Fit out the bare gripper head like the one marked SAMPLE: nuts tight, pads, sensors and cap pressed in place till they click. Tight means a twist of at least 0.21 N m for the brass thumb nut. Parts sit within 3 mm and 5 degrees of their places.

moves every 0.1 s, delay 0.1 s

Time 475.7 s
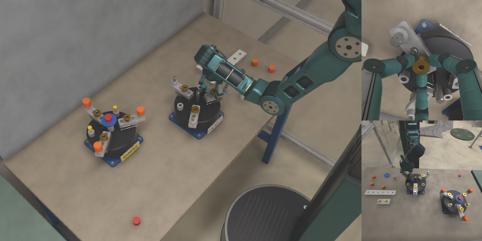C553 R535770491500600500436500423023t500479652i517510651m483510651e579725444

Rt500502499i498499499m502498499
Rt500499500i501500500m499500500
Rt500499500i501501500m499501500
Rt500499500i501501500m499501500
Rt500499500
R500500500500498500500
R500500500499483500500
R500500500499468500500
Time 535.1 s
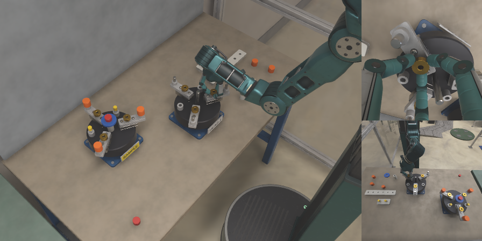C553 R535770491500600500436500423023t500479652i516509653m483510653e580725444

Rt500498500i501501500m499501500
Rt500498499i501501499m499501499
Rt500497500i502501500m498501500
Rt500498500i502501500m498501500
Rt500499500i502501500m498501500
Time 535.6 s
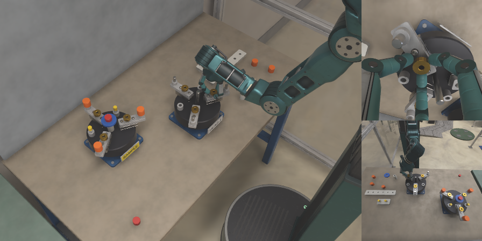C553 R535770491500600500436500423029t500476652i518511653m480511653e580725444

R500500500500493500500i503502500
R500500500500477500500
R500501500500464500500
R500500500500459500500
R501500499500458500500
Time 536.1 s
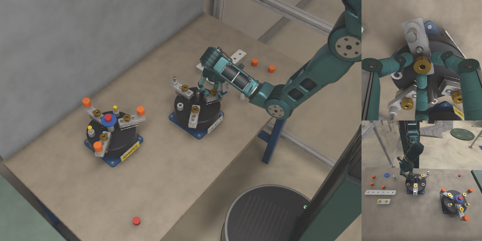C553 R535771492500600500468500405034t500475652i522512653m477513653e584727442

R501500499500458500500
R501501499500458500500m502499499
R501500500500458501500
R500499500500466501500
R500500501500482501500
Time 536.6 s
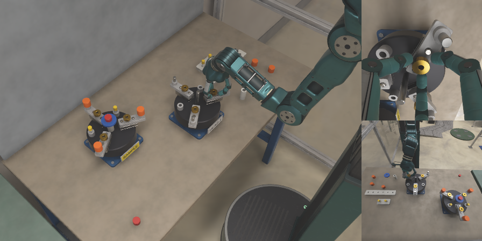C553 R535771491500600500542499409033t500475652i522513653m479512652e593730438

hold
hold
R500500499i500500499
Rt500503500i495497499m503498500
Rt500504500m504498500
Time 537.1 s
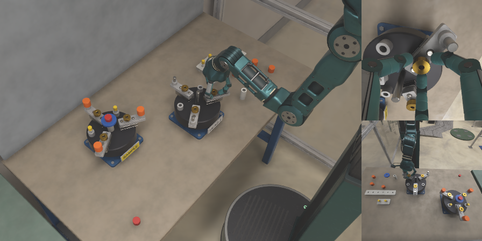C553 R535770491500600500550500413033t500476652i521512653m479512652e595730437

Rm504498500
Rt500499500i496498500m504498500
Ri496498500m502499500
Rt500501499i499499499m502499499
Rt500507498i493496496m508496496
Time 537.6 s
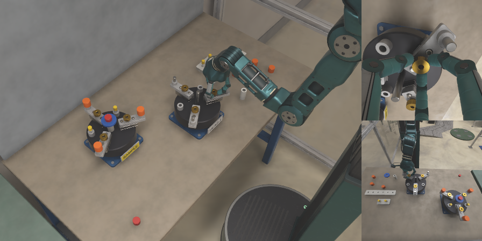C553 R535770491500600499550500413026t500477652i517510653m482510653e595730437

Rt500511497i489494494m512493494
R500500501500504500500
R500500500500516500500t500508497
R500500500500528499500
R500500500500533499500
